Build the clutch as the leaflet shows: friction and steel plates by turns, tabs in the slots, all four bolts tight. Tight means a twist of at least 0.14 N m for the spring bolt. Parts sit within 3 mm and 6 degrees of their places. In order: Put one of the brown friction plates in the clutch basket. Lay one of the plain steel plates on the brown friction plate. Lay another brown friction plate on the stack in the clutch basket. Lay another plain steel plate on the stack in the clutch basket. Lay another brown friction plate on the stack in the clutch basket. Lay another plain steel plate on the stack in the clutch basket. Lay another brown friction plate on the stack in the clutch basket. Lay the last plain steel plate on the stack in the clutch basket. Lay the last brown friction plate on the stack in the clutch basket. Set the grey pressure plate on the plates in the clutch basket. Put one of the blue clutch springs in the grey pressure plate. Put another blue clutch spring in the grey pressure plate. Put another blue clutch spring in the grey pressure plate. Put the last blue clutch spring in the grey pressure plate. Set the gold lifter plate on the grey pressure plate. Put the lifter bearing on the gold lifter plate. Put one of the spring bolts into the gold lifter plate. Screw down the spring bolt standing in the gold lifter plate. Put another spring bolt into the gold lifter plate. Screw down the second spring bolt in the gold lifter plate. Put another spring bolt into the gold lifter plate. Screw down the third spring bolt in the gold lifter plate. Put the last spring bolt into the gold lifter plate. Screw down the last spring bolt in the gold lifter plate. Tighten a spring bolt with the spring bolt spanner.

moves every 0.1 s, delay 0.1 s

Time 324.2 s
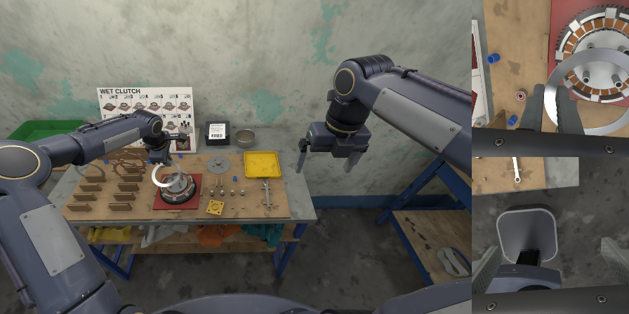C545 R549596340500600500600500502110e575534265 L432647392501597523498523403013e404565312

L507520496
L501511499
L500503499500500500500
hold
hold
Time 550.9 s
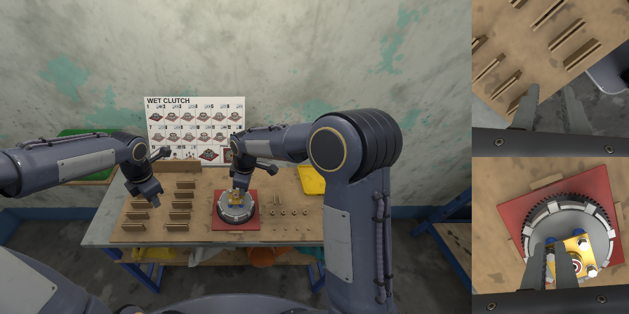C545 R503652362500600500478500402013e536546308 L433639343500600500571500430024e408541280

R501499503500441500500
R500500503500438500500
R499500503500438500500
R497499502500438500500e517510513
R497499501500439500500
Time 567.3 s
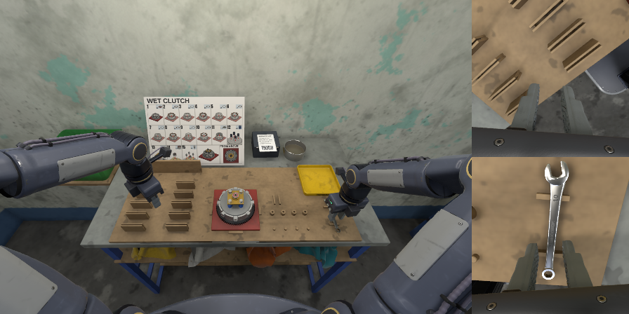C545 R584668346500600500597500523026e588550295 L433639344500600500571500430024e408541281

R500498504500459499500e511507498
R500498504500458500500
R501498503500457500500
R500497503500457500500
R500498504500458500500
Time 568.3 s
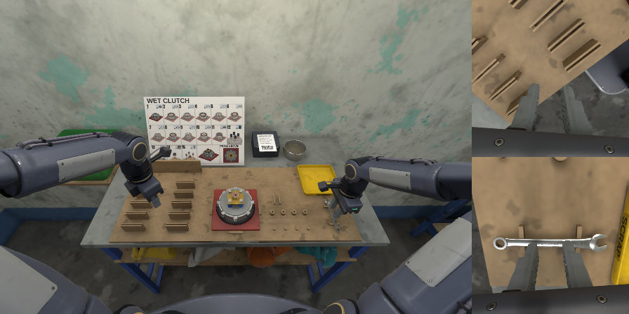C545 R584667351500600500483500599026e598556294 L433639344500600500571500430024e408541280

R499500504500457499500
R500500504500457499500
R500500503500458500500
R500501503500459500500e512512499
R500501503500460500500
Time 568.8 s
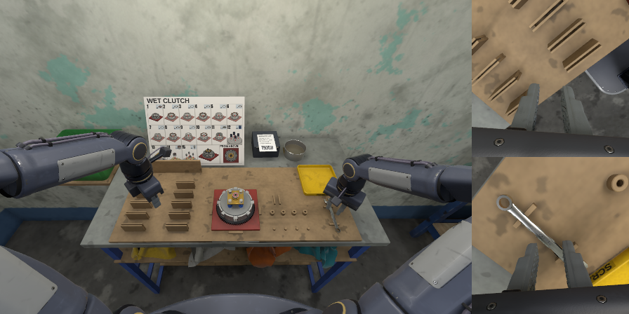C545 R584668354500600500419500559026e602561294 L433639344500600500571500430024e408541280

R500501503500466500500
R499500502501471500500
R499500501501479500500
R500499500500488500500
R500499500500494500500
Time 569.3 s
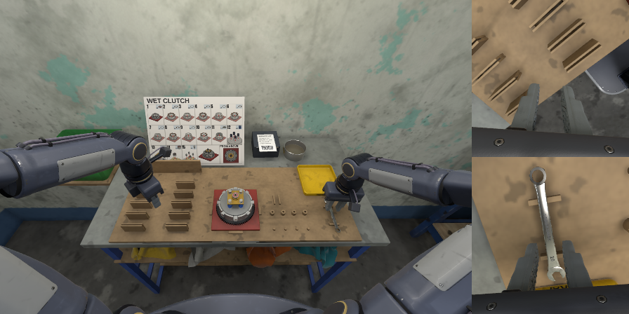C545 R584668355500600501400500504026e606565294 L433639344500600500571500430024e408541281

hold
hold
R499505500500502500500
R499511501
R500512501
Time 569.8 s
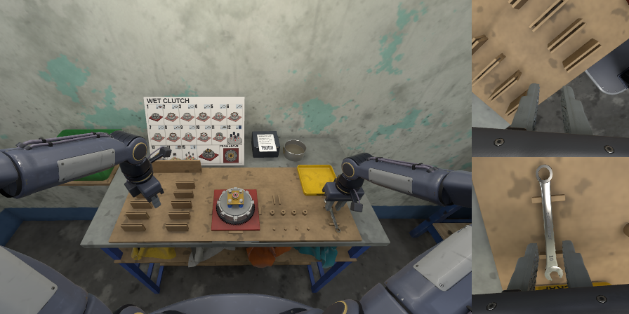C545 R584669356500600500400500500026e606566294 L433639344500600500571500430024e408541281

R500509500500501500500
R500505499
hold
hold
R500499499500500500474
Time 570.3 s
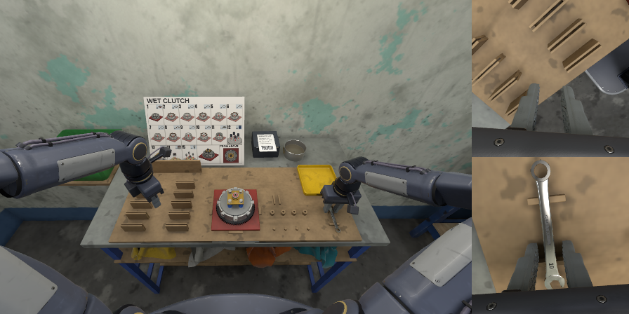C545 R584673356500600500400500501026e607568297 L433639344500600500571500430024e408541281

hold
hold
hold
hold
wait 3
R499482499
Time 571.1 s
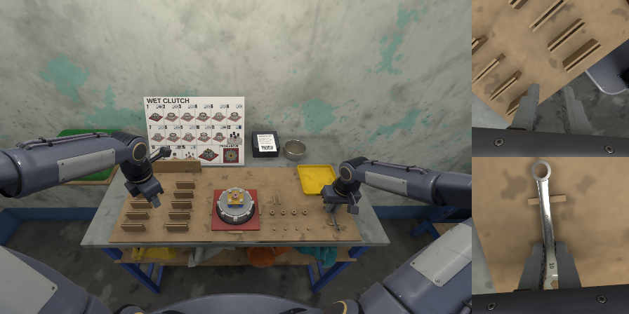C545 R584673356500600500400500501012e607568296 L433639344500600500571500430024e408541280

R497465498
R485457496500497500500
R471461493500495500500
R457466492500493500500
R446469490500492500500
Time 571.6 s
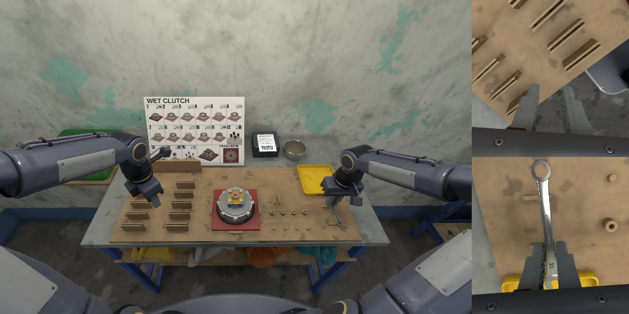C545 R578659355500600500400500498012e602560292 L433639344500600500571500430024e407541281

R441473488500491500500
R439475487500490500500e484491508
R437476487500490500500e484495513
R437478487499490500500
R436481487499490501500
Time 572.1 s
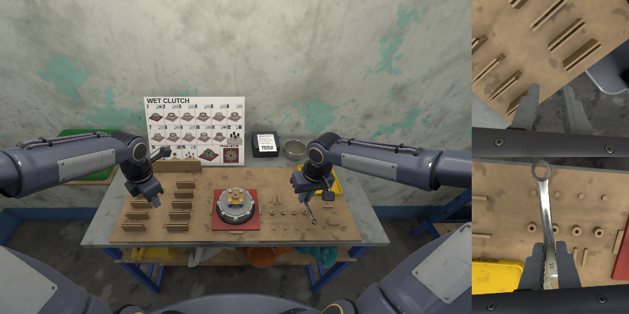C545 R551646350500600501401501483012e593553294 L433639344500600500571500430024e408541281

R436485487500490501500
R437494487500490501500
R441505488500491500500
R454522490500493500500
R468533493500495501500
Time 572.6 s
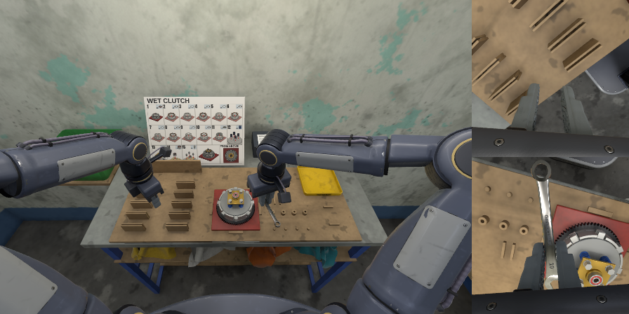C545 R516640343500600500407500464012e580554308 L433639344500600500571500430024e408541281

R484533496500497501500
R495524498
R500513498
hold
hold
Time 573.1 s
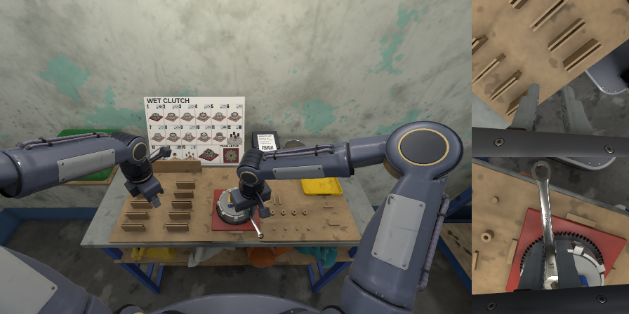C545 R507653341500600500408500460012e573560318 L433639343500600500571500430024e408541280

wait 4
R501499499
hold
hold
hold
R501499500497499499500
R502499501494499497500
R502499501493499496500
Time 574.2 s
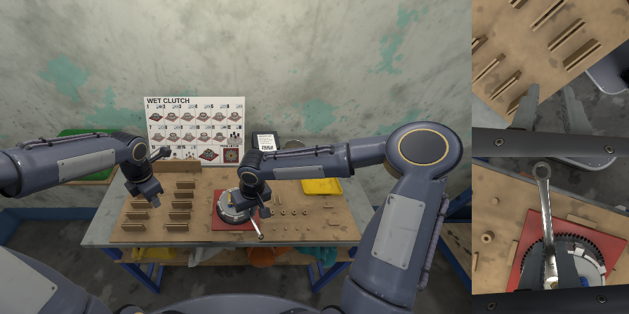C545 R507654341500600499409500459012e573561318 L433639344500600500571500430024e408541281

R501499500494499497500
hold
hold
hold
R500499501
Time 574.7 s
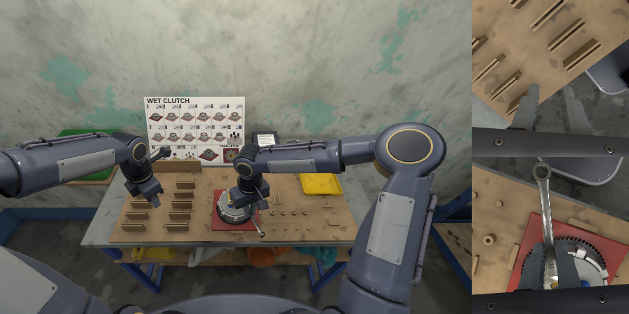C545 R507654341504599490409500458012e572563321 L433639343500600500571500430024e408541280

R499500502
R498500503
R497500504
R497499503
R498499502
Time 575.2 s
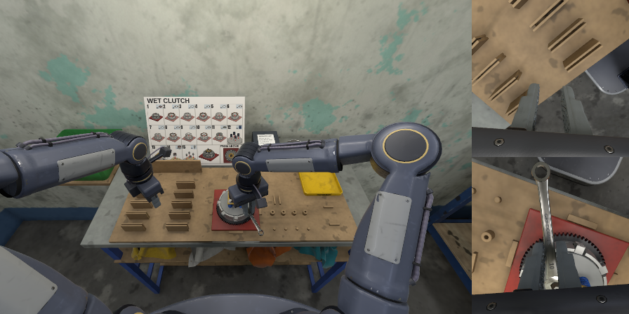C545 R506654343504599490409500458012e571564322 L433639344500600500571500430024e408541280

R499499501
hold
hold
R499499499500504500500
R497499498500509500500
R496499498500512500500
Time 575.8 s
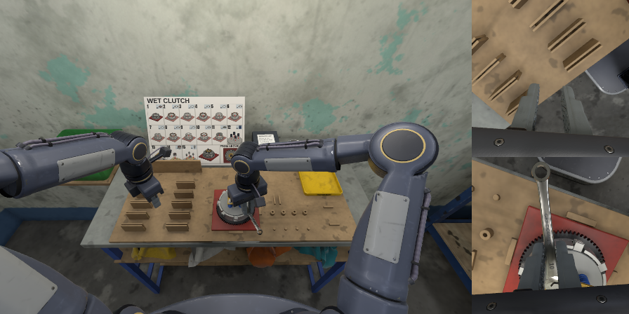C545 R506654344504599490408500460012e570564322 L433639344500600500571500430024e408541280

R496499497500512500500
R496500497501511500500
R497500498501510500500
R498499498500507500500
hold
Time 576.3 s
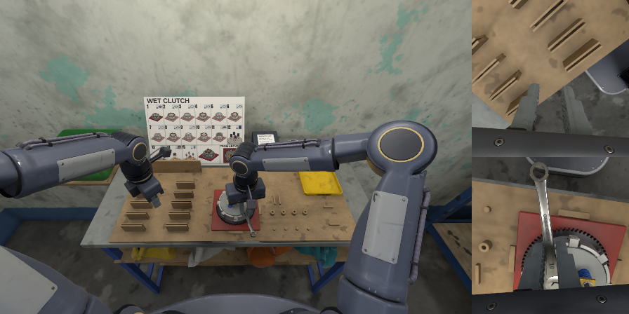C545 R504654343503599490403500477012e568562322 L433639343500600500571500430024e408541280

hold
R499500499500503500500
R498500498500506500500
R497500498500508500500e500502502
R497500498500508500500
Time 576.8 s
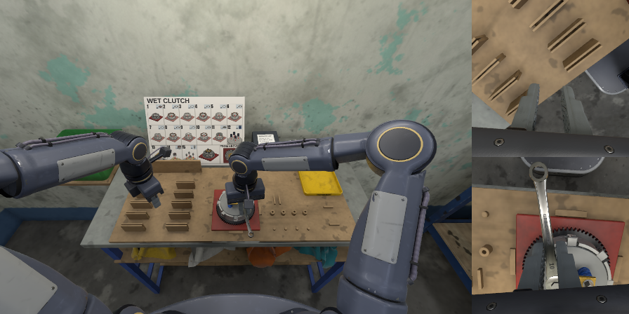C545 R503653343502599489401500483012e568562322 L433639343500600500571500430024e408541280

hold
hold
hold
R501500499500495500500
R503500499500491500500
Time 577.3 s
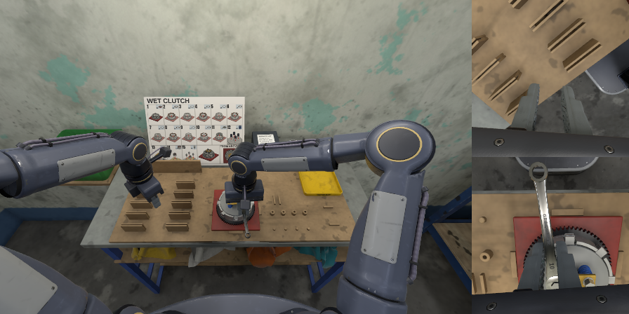C545 R502654343501599490400501491012e568563322 L433639343500600500571500430024e408541280

R506499494500492500500
R506499488500498500500
R501498487500506500500
R495498490500512500500
R490498493500517500500
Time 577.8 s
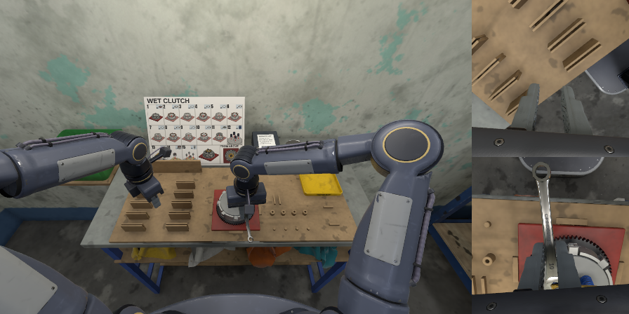C545 R504653339502599490401501489012e569561321 L433639343500600500571500430024e408541281

R488498495500518500500
R487498495500519500500
R487498495500519501500
R488498495500519501500
R488498495500519500500
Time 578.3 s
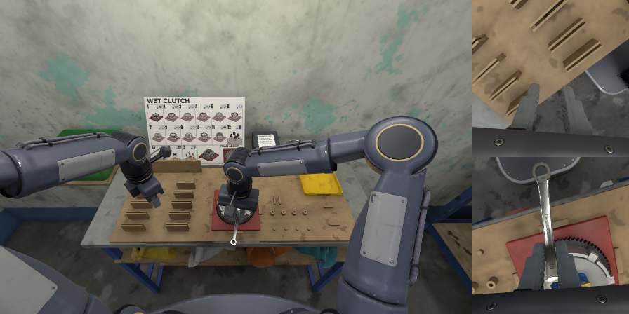C545 R497653336498599490402500522012e565559320 L433639344500600500571500430024e408541280

R487498497500519500500
R487499498500519500500
R487499501500519500500
R487500504501519500500
R487500506501519500500
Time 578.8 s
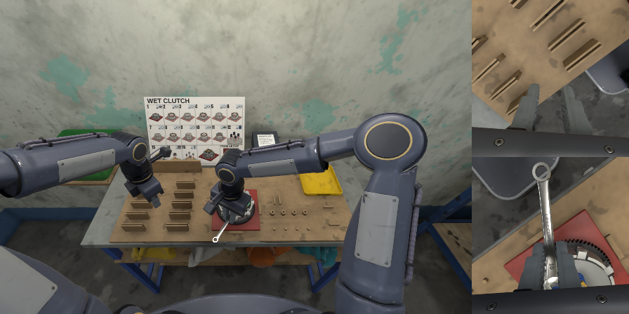C545 R490652336495599491416501554012e559557319 L433639344500600500571500430024e408541281

R488500508500519501500
R488500509500519501500
R488500510500519500500
R488500510500519500500
R488500510500519500500
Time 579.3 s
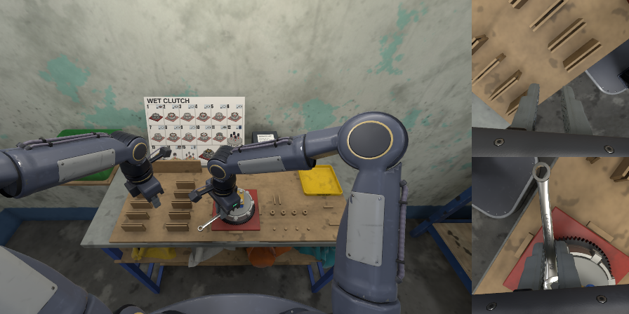C545 R483653341492599493439500579012e553556320 L433639343500600500571500430024e408541280

R488500509501518500500
R489500509501517500500
R495500508500512501500
R501500507500507501500
R503500503500503500500
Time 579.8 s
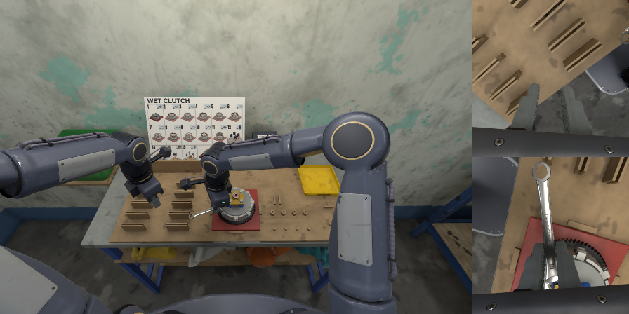C545 R479653346490599496462500593012e547557321 L433639343500600500571500430024e408541280

R502500500
hold
hold
R502499500
R504499501
R505499502
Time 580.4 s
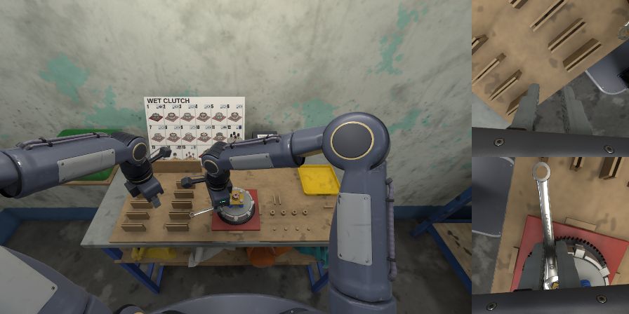C545 R479654347490599496465500594012e547557321 L433639343500600500571500430024e408541280

R506499503
R505499502
R504499501
R503499500
R502499500500501500500
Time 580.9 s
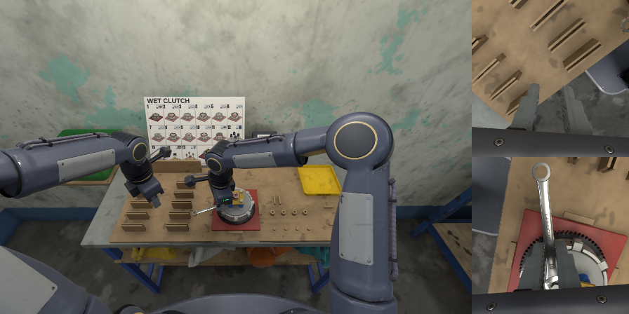C545 R481654348490599496465500594012e549557321 L433639343500600500571500430024e408541280

R500499501500506500500
R499499503500512500500
R499499504500515500500e498500500
R499499505501515500500
R500499504501513500500
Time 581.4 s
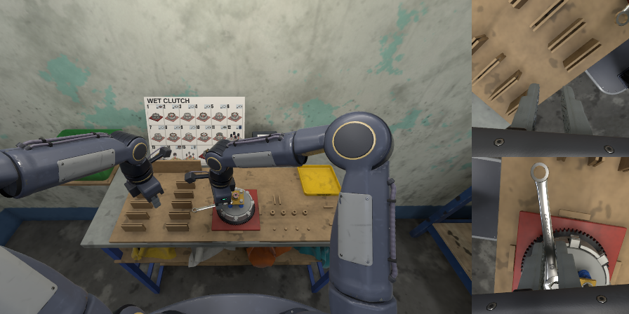C545 R481654350490599497478501597012e548557320 L433639343500600500571500430024e408541280

R500499504501511501500
R500499503500508501500
R500499502500506500500
hold
hold
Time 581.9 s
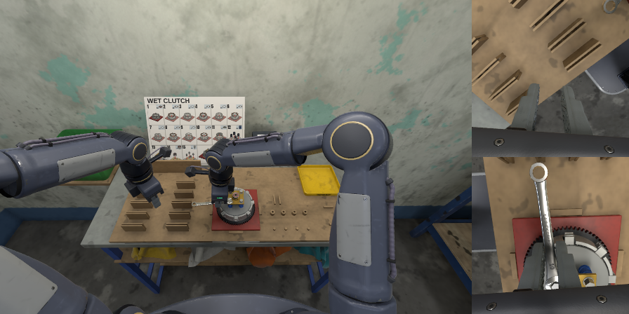C545 R481654352490599499495501600012e547556320 L433639344500600500571500430024e408541281

R501499500
hold
hold
R501499498501495500500
R500499496501490500500
R495499494
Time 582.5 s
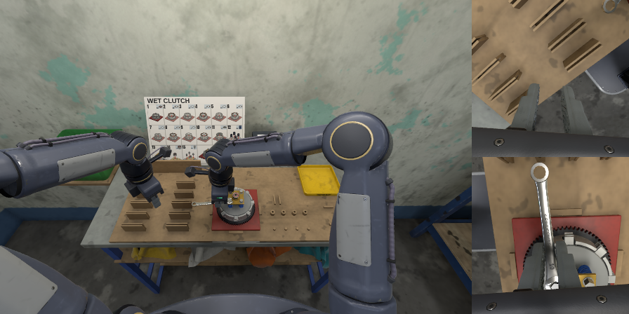C545 R481654351490599499492500600012e547556320 L433639344500600500571500430024e408541281

R490499494500498500500
R489499499500506500500
R491499506500513500500
R494498510500517501500
R496497511500518501500
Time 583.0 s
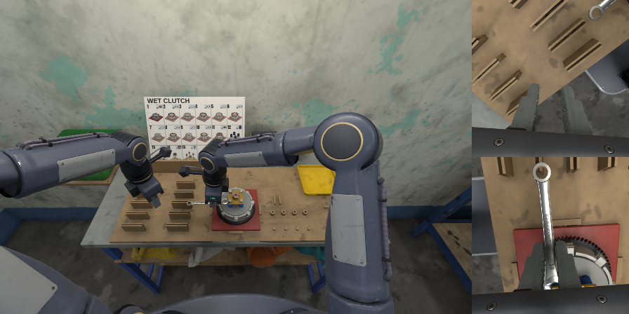C545 R476653352490599500499500600012e544556320 L433639343500600500571500430024e408541280

R497497513500519500500
R496498513500520500500
R497499513500520500500
R498498513501520500500
R500498512501519500500
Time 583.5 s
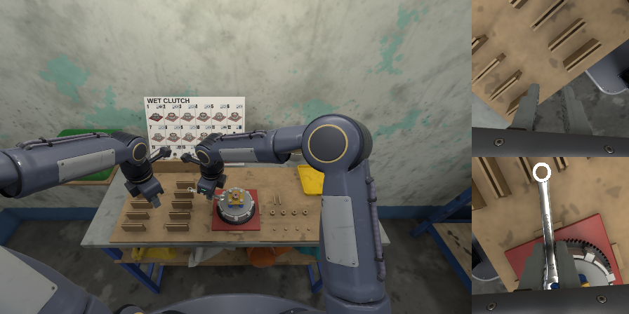C545 R474653359490599503534500594012e539557320 L433639343500600500571500430024e408541280

R503498513500519501500
R506499513500519501500
R508500513500519500500
R510500513500520500500
R511500513500520500500
